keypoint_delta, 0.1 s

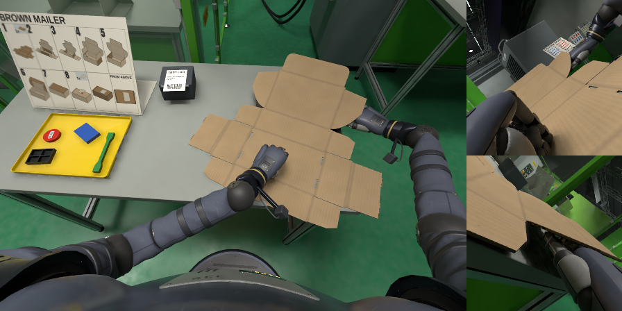R 408 594 494, -25 84 49, -70 -50 51, 26, tips 55 104 75, 26 142 99, 4 148 109, -17 145 97, -40 123 85. L 150 565 328, 37 80 47, -49 60 -63, 0, tips 21 -44 80, 16 -53 126, 6 -44 74, -10 -40 66, -22 -39 60. Camera 1374, 0 85 53, 100 0 0

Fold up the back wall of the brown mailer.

R497498505495498500501503496t499501499i501501497m500505493r500500500l500500500 L501511502497502496497502497t501500500i500502499m500500501r500500500l500500501
